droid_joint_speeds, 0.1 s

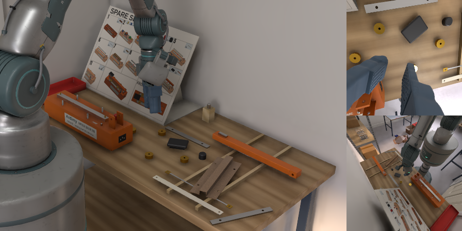R joints -18 40 109 -15 39 -132, 512 114 126, -6 -19 -98, -31 -93 20, 27. Torso joints 255. Base. Camera -418 -1043 895, 58 67 -47, 77 -64 4

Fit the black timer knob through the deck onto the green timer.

[0.40, 0.15, -0.12, 0.05, -0.08, -0.12, 0.70, 0.000, 0.000, 0.000, 0.00]
